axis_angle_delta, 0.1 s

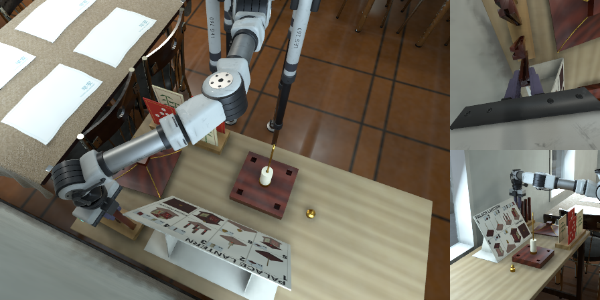R 846 -264 186, 0 0 -100, -97 24 0, 18. Base. Camera 995 98 929, -47 -12 -88, -21 98 -3

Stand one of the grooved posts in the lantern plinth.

position: 0.0 0.0 0.3; gripper: 0.0
